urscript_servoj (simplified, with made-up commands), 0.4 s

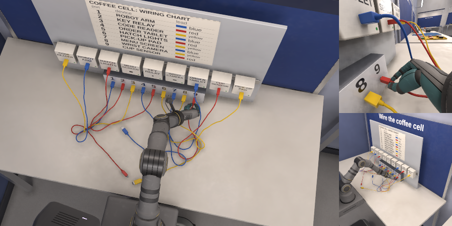R joints -1 41 3 101 78 -43 18, 624 -79 51, 77 -1 -64, -1 -100 0, 0, tips 12 30 104, 13 47 106, 5 37 61. Torso joints 508. Base. Camera -90 -117 1755, 36 7 -93, 20 -98 0
servoj([-0.0177, 0.7088, 0.0594, 1.7680, 1.3587, -0.7484, 0.3080])
rq_move(255)
set_thumb([0.012, 0.030, 0.104])
set_index([0.013, 0.047, 0.106])
set_middle([0.005, 0.037, 0.061])
set_torso([0.508])
set_base([0.000, 0.000, 0.0000])

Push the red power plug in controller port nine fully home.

servoj([-0.0174, 0.7100, 0.0609, 1.7573, 1.3681, -0.7475, 0.2947])
set_thumb([0.014, 0.042, 0.100])
set_index([0.015, 0.033, 0.100])
set_middle([0.005, 0.037, 0.056])
